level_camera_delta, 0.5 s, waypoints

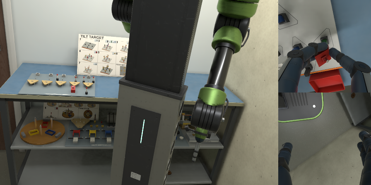R 396 751 1001, 7 98 19, 35 -20 91, 126, tips 0 -75 146, 12 74 147, -12 74 147. L 313 554 1665, -3 100 -2, 97 2 -25, 10, tips 0 16 145, 12 -3 145, -12 -17 147. Base. Camera 1509, 5 42 91, 99 -12 0

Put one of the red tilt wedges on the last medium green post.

R500500500i500500500m500500500 L500509500500500500490t500491497i500502499m500513495 B500500500
